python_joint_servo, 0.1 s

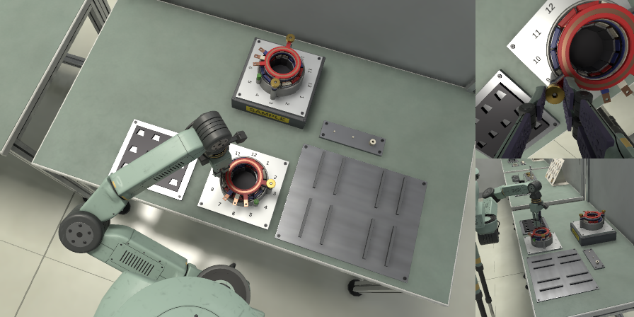R joints -89 107 63 123 61 102 1, 546 129 118, 0 0 -100, -68 -73 0, 23. Torso joints 585. Base. Camera 246 -37 1193, 30 11 -95, 33 -94 0
arm.servo_j([-1.546, 1.863, 1.099, 2.152, 1.057, 1.778, 0.016])
arm.gripper.move(0.023)
torso.move(0.585)
base.move(0.000, 0.000, 0.000)

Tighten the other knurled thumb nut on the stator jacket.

arm.servo_j([-1.535, 1.843, 1.089, 2.152, 1.066, 1.799, 0.538])
arm.gripper.move(0.018)
